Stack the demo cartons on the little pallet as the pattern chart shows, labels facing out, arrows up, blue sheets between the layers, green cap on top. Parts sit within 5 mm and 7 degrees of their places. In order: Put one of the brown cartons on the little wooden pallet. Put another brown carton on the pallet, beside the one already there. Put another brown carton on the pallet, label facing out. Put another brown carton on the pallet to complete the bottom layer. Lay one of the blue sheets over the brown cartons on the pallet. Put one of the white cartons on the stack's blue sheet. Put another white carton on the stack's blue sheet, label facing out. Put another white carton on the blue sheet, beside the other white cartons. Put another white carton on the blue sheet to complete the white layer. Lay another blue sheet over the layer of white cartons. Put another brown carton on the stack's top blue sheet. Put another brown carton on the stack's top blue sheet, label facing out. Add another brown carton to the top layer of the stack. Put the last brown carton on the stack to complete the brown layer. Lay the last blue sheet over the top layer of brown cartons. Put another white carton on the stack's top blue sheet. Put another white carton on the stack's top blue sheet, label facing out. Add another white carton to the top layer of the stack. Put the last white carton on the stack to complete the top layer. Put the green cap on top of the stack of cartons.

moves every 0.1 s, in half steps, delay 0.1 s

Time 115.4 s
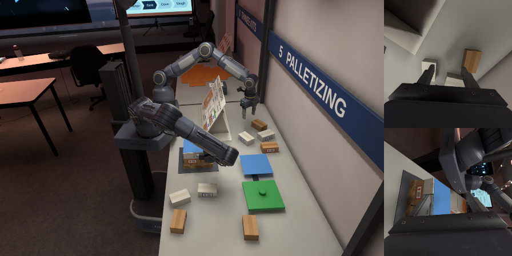C535 R495689479440534572491407537090e470618441 L578701560500600500585500552066e518605595

R514512464468500474500
R514514464468500474500e478464506
R514514464468500474500
R514516466470500474500
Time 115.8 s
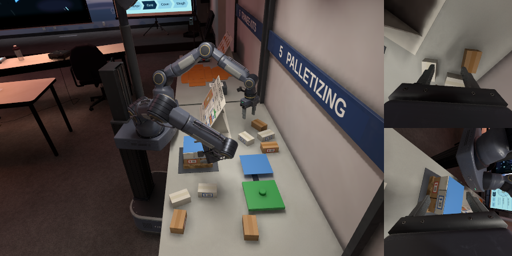C535 R499691471449560562475421556090e466609442 L578701560500600500585500552066e518604595

R516514466470500474500
R516514464468500476500
R516514464468500476500
R516514464468500474500 L500500504500500500516
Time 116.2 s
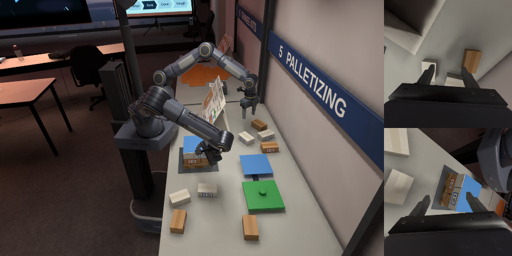C535 R502695463461580546463441571090e461602445 L578701560500600500585500552066e518604595

R516512464470500474500 L508506512
R516512464470500474500 L520516522
R518512464468500474500 L538532540
R518510464468500474500 L552542552
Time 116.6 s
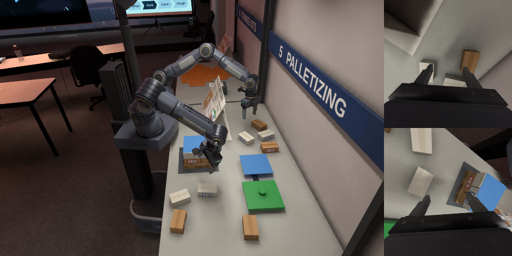C535 R506698455478594527454466582090e457595448 L580702562500600500585500552081e519607596

R516508464470500476500 L558546558
R514506468474500478500 L552542552
R510504476480500482500 L540532540502502498500
R506502486488500490500 L524518526
